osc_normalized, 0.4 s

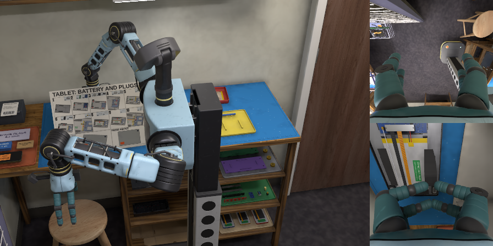R 337 -564 926, 1 0 -100, -2 100 0, 8, tips 19 -12 109, 19 12 110, -19 6 107, -19 -5 107. L 387 409 1238, 0 0 -100, 0 -100 0, 112, tips 19 66 131, 19 -66 131, -19 -66 131, -19 66 131. Base. Camera 207 1409 2227, -13 -80 -59, -99 16 1

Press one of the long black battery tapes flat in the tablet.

[-0.013, 0.003, 0.013, 0.000, 0.000, 0.000, 1.00, 0.000, 0.000, 0.000, 0.000, 0.000, 0.000, 0.000, 0.000, 0.000, 0.000, 0.000, 0.000, 0.000, 0.000, 0.000, 0.000, 0.000, 0.000, -1.00, 0.000, 0.000, 0.000, 0.000, 0.000, 0.000, 0.000, 0.000, 0.000, 0.000, 0.000, 0.000, 0.000, 0.000, 0.000]
